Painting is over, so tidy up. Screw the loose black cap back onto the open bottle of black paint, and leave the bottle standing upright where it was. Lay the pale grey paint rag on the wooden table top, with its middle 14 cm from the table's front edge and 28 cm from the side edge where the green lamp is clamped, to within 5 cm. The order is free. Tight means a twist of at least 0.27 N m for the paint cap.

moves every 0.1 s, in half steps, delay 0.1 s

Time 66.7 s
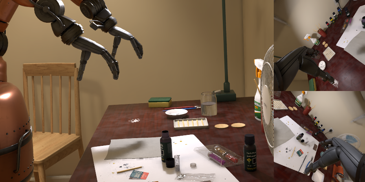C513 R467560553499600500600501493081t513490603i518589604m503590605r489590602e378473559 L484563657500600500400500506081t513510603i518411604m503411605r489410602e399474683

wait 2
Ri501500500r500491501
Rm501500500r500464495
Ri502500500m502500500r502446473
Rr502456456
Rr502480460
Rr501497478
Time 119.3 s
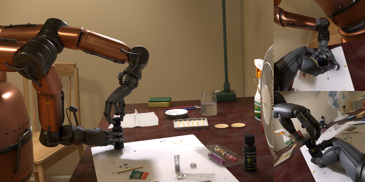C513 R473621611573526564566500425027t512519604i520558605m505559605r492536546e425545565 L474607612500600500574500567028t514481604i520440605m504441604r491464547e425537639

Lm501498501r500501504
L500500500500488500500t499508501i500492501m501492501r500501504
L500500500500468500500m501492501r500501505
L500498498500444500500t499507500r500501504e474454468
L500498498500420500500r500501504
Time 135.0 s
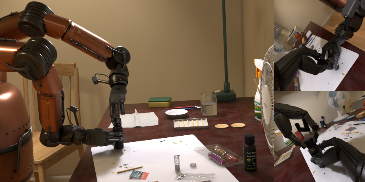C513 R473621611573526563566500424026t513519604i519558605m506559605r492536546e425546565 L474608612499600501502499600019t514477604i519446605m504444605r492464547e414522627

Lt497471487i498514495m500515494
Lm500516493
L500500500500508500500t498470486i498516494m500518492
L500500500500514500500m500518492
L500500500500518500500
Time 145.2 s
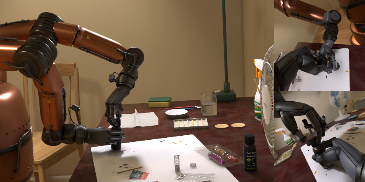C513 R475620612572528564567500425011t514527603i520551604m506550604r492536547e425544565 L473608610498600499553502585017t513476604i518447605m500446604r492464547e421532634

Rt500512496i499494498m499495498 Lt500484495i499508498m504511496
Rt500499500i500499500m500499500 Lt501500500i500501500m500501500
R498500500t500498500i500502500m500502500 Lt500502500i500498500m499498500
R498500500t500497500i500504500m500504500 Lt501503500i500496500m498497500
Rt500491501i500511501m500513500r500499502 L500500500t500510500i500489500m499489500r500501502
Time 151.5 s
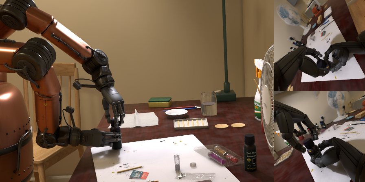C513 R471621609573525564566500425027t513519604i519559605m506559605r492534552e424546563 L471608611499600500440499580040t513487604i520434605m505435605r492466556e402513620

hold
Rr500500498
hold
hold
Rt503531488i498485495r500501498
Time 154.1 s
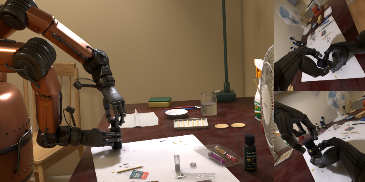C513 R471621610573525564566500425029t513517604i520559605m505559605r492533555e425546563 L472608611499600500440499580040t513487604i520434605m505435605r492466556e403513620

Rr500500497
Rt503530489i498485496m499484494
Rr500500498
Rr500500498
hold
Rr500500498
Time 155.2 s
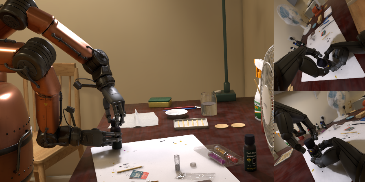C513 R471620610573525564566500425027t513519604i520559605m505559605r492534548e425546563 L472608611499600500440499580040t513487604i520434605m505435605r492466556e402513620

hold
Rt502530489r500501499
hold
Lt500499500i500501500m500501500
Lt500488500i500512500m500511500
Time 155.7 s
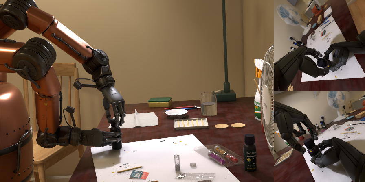C513 R471620610573525564566500425027t513519604i520559605m505559605r492535547e425546563 L472608611499600500440499580040t513487604i520435605m505435605r492466556e402513620

hold
Lt500491500i500509500m500508500
Lt500496499i500501499m500501499r500500499
Lt501488496i499503498m500504497r500500497
Lt502481493i499507497m500508496
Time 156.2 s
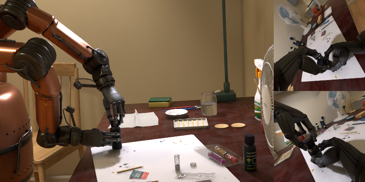C513 R471620610573525564566500425027t513519604i520559605m505559605r492535547e425546563 L472608611499600500440499580022t513477604i520444605m505442605r492466555e403513620

Lt501485495i499507498m500508497
Lt501489497m500508498r500500498
Lt500489497r500500498
Li499506499r500500498
Lr500500498
Lt500485495i499507498m500509497r500500498
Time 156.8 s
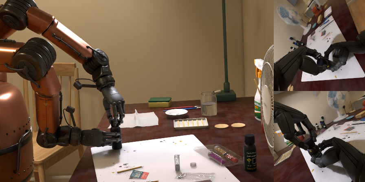C513 R471620610573525564566500425027t513519604i520559605m505559605r492535547e425546563 L472608611499600500440499580020t513476604i520445605m505443605r492466551e403514620

Lt501480493i499509497m500511496r500500498
L498498500500502500500i499510497r500499498
L498498500500508500500t501479492m499512495
L500498502500516500500i498510497r500499499
L500498502500518500500t501476491i498511497m499514495r500499499
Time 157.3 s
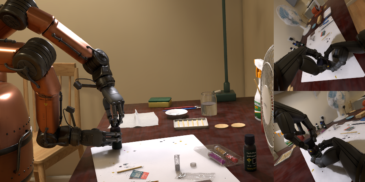C513 R471620610573525564566500425027t513519604i520559605m505559605r492535547e425546563 L471608611499600500442499582019t514476604i520445605m505443605r492465548e403514620

L500498500500518500500t501473489i498513496m500515494e510508503
L500498500500520500500t501471487i498515495m500517493r500499499
L500500500500520500500
L500500500500520500500t499471487
L500498502500518500500
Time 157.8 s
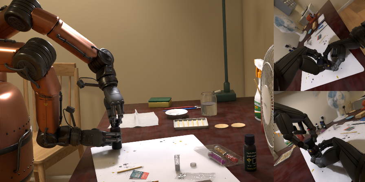C513 R471621610573525564566500425027t513519604i520559605m505559605r492535547e425546563 L472608611499600500457499591018t516475604i520446605m504444605r492464547e406515622

L498498502500518500500
L498500500500518500500t497470486m501515493
L500500500500514500500
L500500500500510500500t496470486
L498500500500508500500
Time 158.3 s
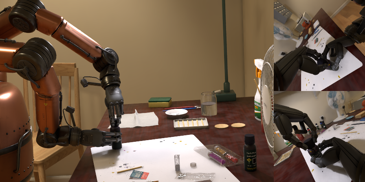C513 R471620610573525564566500425027t513519604i520558605m505558605r492535547e425546563 L472608611500600500472500596018t517475604i520445605m504445605r492464547e409516624

L498498500500508500500
L500500500500508500500
L500500500500506500500t495471486
L498498500500506500500
L498498500500508500500t494471486
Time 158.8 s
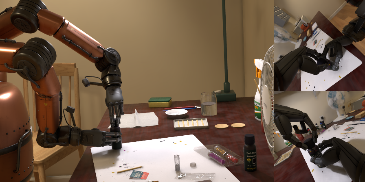C513 R471620610573525564566500425027t513518605i520558605m505558605r492535547e425546564 L472608611500600500478500597018t517475604i520445605m504445605r492464547e410517625

Rt501531488i498486496m500486495r499501500 L500500500500508500500
L502500502500508500500
L500500502500508500500t493471486
L500500500500508500500
L498500500500508500500
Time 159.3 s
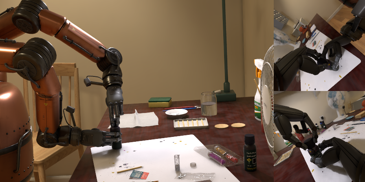C513 R471621610573525563566500425027t513518605i519558605m505558604r491536547e425546564 L472608611500600500483500599018t517475604i520445605m504445605r492464547e411517626

L498500500500508500500t492471486
L500500500500508500500
L500500500500508502500e502510498
L500500500500508502500t490471486
L500500500500508500500
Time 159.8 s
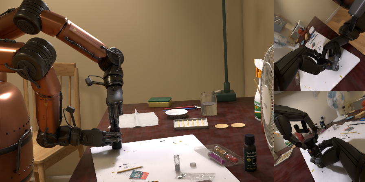C513 R471620610573525563566500424027t513518605i519558605m505558604r491536547e425546564 L472608611499600500489500599018t517475604i520445605m504445605r492464547e411519626

Rt500531488m500487496 L500500502500508500500
L500500502500508500500
R500500500500500500500 L500500500500498500500
Lt489471486
hold
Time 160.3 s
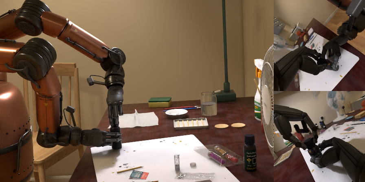C513 R471621610574526563565500424027t514518605i519558605m505558604r491536547e425546564 L472608611499600500491500600018t516475604i520445605m504445605r492464547e412519626

hold
hold
hold
Lt496483494i499510497m501510496
Lt499497499i500502499m500502499
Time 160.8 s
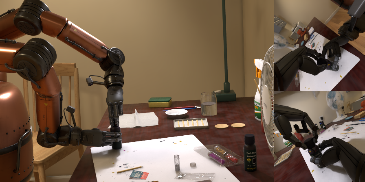C513 R471621610574526562565500424027t514518605i519558605m505558604r491536547e425546564 L472608611499600500490500600018t514475604i520445605m504444605r492464547e412519626

Lt500502500i500498500m500498500
Rt499531488m500488497 Lt498503500i500496500m500496500
Lt497508500i500493500m500491500r500501501
Lt497509500i500493500m501491500r500501504
Lt497507500i500496500m501496500
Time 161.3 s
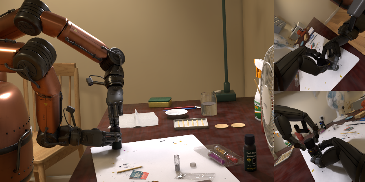C513 R471621610573526563565500424027t512519604i519558605m506558605r491536547e425546564 L472609611499600500491500600027t515479604i520440605m504440605r492464547e412519626

Lt498503500r500501505
Rm499486495 Lt499500500m501501500r500501504
Lr500501504
hold
hold
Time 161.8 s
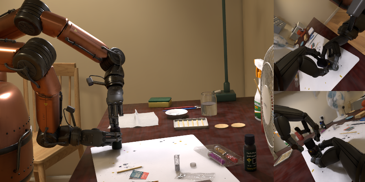C513 R471621610573526563565500424027t512519604i519559605m506559605r491536547e425546564 L472609611499600500491500600037t513485604i520436605m505436605r492466554e412519626

L500486500t500503500i500497500m500497500
L500470500t500512500i500488500m500488500
R500498500 L499452508500498500500
R500496498t500529489i499486496m499487496 L500440518500496500500
R503490496 L499436538500492500500
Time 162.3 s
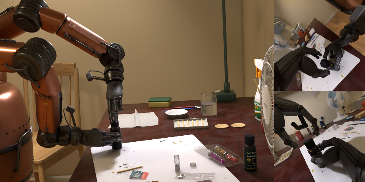C513 R471620610573526563565500424027t512519604i519559605m506559605r491536547e425546564 L472603612499600500491500600054t512494604i520427605m505427605r492466555e410515626

R507484493 L500440559500488500500e488456514
R518478484t503528490i499487496m499486495 L499448581500482500500e495460522
R530476474 L499460595500480500500e502462531
R544478460t506527490m499485494 L500466605500478500500e507466535
R556486447 L501468607500476500500e509470538
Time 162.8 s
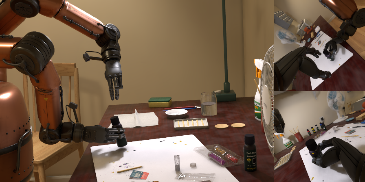C513 R475616606573525563565500424027t508519604i521558605m505560606r491536547e424541561 L472588629500600500478500598061t513497604i520424605m505424605r492466555e409503632

R565492436 L501470607500476500500e510472542
R570496431t506528490 L500470605502478500500e512476544
R572496429 L500470601502480500500e512480542
R570498429 L499472593500480500500e513484540
R568502435 L500478575500484500500
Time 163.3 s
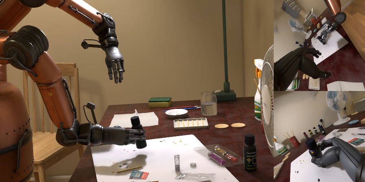C513 R492614589573525563566500424027t511519604i521558605m505559605r491536547e421537556 L472580657500600500458500591061t513497604i520424605m505424605r492466555e412496643

R561508440 L500484557500488500500
R549512450 L500490532500492500500
R538514461 L500494514
R526516475 L499498504
R514514486
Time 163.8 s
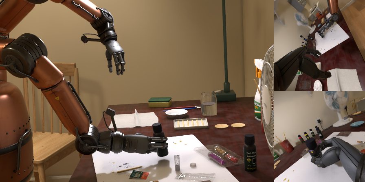C513 R507617574573526563566500425027t512519604i521558605m505559605r491536547e420542554 L472576670500600500449500586061t513497604i520424605m505424605r492466555e413494649

R505508495
hold
R500500500t505528490m500486496
hold
hold
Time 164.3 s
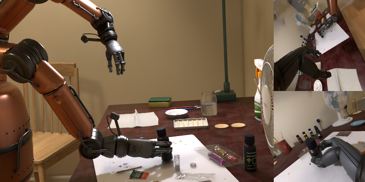C513 R509619572573526563565500424027t512519604i521558605m505559605r491536547e420545554 L472576671500600500449500586061t513497604i520424605m505424605r492466555e413494649

hold
hold
hold
R498500500
R498504500
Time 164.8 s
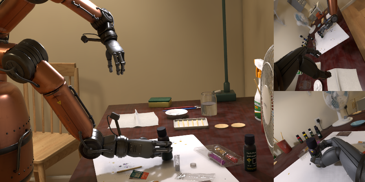C513 R510619572573526563565500424027t514519604i521558605m505558606r491536547e420545554 L472576671500600500449500586061t513497604i520424605m505424605r492466555e413494649

R500508500
R500508500
R500508500
R500498500
hold
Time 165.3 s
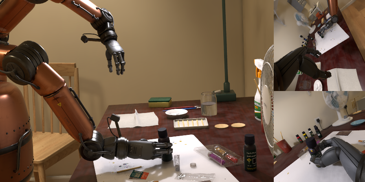C513 R510620572573525563565499424027t515519604i521559605m506558606r491536547e420547554 L472576671500600500449500586061t513497604i520424605m505424605r492466555e413494649

hold
hold
hold
hold
hold
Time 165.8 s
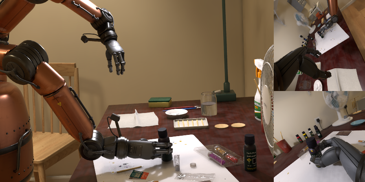C513 R510620572573526563565500424027t515519604i521559605m506558606r491536547e420546554 L472576671500600500449500586061t513497604i520424605m505424605r492466555e413494649

R498500500t500515497i499493499m500493498
Rt499500500i500499500m500499500
Rt500498500i500502500m500502500
Rt500497500i500504500m500504500
Rt500491499i500511499m500511499r500499502
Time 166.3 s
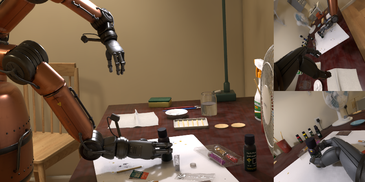C513 R509620572573526563565500424031t515516605i521560605m506559606r491536547e420546554 L472576671500600500449500586061t513497604i520424605m505424605r492466555e413494649

Rt499486499i499516500m500515499r500499504
Rt498490500i499510500m500511499r500499504
R500498500r501499505
Rt499500500r501499504
Rr500499504
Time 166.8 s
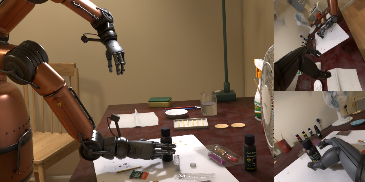C513 R509620572573526563565500424057t513504604i520574605m506574605r491535552e420546554 L472576671500600500449500586061t513497604i520424605m505424605r492466555e413494649

Rt500501500
hold
Rm499499500r500500501
hold
hold
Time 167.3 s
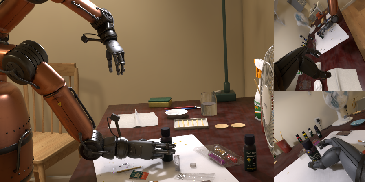C513 R510620572573526563565500424056t513505604i520574605m505574605r491534555e420546554 L472576671500600500449500586061t513497604i520424605m505424605r492466555e413494649

hold
R495498495
R487496490
R478494483
R469492476
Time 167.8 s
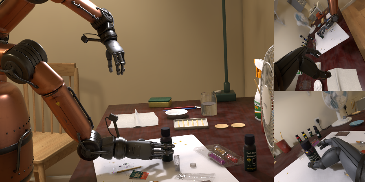C513 R508620571573526563565500424056t513505604i520574605m505573605r491534556e420546553 L472576671500600500449500586061t513497604i520424605m505424605r492466555e413494649

R462482467
R457470462
R455454461
R455440460
R459434464
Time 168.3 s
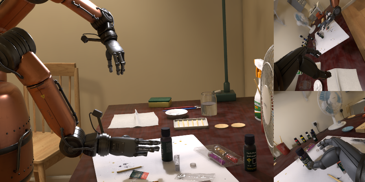C513 R497612561573526563565500424056t513505604i520574605m505573605r491534556e415536545 L472576671500600500449500586061t513497604i520424605m505424605r492466555e413494649

R462436469
R471446476
R480462481
R489480490
R495492495
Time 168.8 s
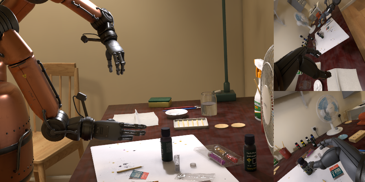C513 R489598554573526563565500424056t513505604i520574605m505573605r491534556e407521540 L472576671500600500449500586061t513497604i520424605m505424605r492466555e413494649

R498498500
hold
hold
hold
hold
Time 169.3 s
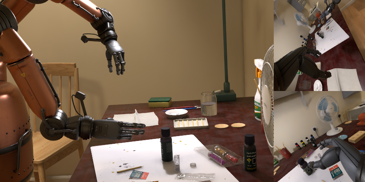C513 R489598554573526563565500424056t513505604i520574605m505573605r491534556e407520539 L472576671500600500449500586061t513497604i520424605m505424605r492466555e413494649

hold
hold
hold
hold
hold
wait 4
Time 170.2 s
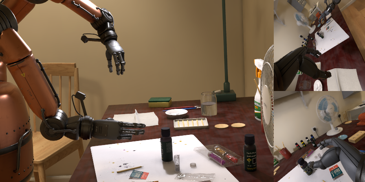C513 R489598554573526563565500424056t513505604i520574605m505573605r491534556e407520539 L472576671500600500449500586061t513497604i520424605m505424605r492466555e413494649

hold
hold
hold
hold
hold
hold
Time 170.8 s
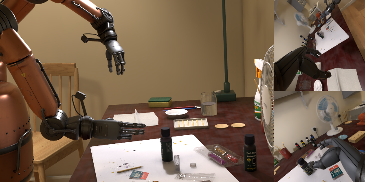C513 R489598554573526563565500424056t513505604i520574605m505573605r491534556e407520539 L472576671500600500449500586061t513497604i520424605m505424605r492466555e413494649

hold
hold
hold
hold
hold
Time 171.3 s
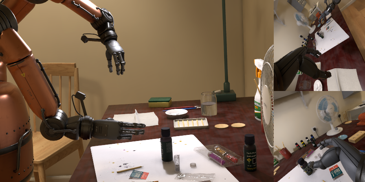C513 R489598554573526563565500424056t513505604i520574605m505573605r491534556e407520539 L472576671500600500449500586061t513497604i520424605m505424605r492466555e413494649

hold
hold
hold
hold
hold
hold
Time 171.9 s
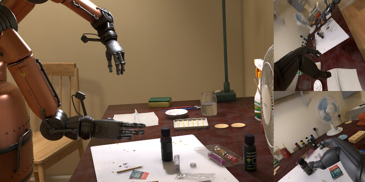C513 R489598554573526563565500424056t513505604i520574605m505573605r491534556e407520539 L472576671500600500449500586061t513497604i520424605m505424605r492466555e413494649

hold
hold
hold
hold
hold
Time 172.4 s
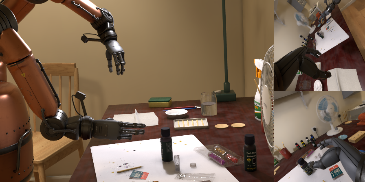C513 R489598554573526563565500424056t513505604i520574605m505573605r491534556e407520539 L472576671500600500449500586061t513497604i520424605m505424605r492466555e413494649

hold
hold
hold
hold
hold
hold
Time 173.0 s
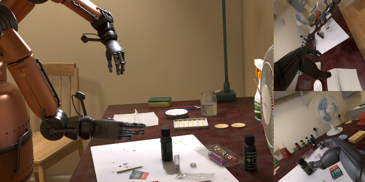C513 R489598554573526563565500424056t513505604i520574605m505573605r491534556e407520539 L472576671500600500449500586061t513497604i520424605m505424605r492466555e413494649

hold
hold
hold
hold
hold
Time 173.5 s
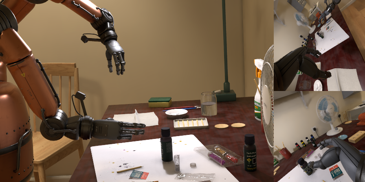C513 R489598554573526563565500424056t513505604i520574605m505573605r491534556e407520539 L472576671500600500449500586061t513497604i520424605m505424605r492466555e413494649

done
